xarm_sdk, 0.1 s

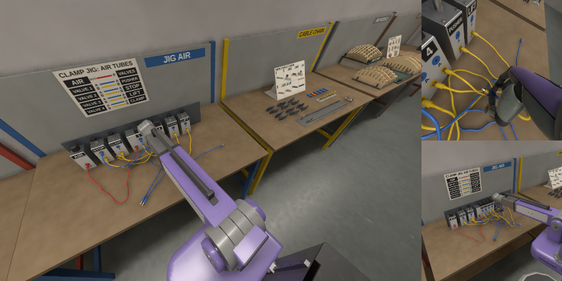R 689 -59 104, 30 26 -92, -32 -88 -36, 0, tips 16 36 104, 19 58 104, 7 33 70, -8 29 64, -17 31 56. Base. Camera 16 119 838, 51 -45 -73, -66 -75 0
arm.set_servo_cartesian([689.3, -59.5, 103.8, -158.8, -10.2, -24.0])
arm.set_gripper_position(0)
arm.move_thumb(15.9, 36.5, 103.9)
arm.move_index(18.9, 58.0, 103.9)
arm.move_middle(7.3, 32.7, 69.9)
arm.move_ring(-7.6, 28.9, 63.9)
arm.move_little(-17.2, 31.2, 56.4)
base.move(0.0, 0.0, 0.0)

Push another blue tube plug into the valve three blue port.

arm.set_servo_cartesian([735.4, -54.1, 94.3, -156.6, -11.0, -18.5])
arm.move_thumb(19.6, 51.9, 94.0)
arm.move_index(23.0, 41.5, 92.6)
arm.move_middle(7.2, 32.3, 70.3)
arm.move_ring(-7.8, 28.7, 63.4)
arm.move_little(-16.6, 30.8, 57.4)
base.move(0.1, 0.1, 0.0)
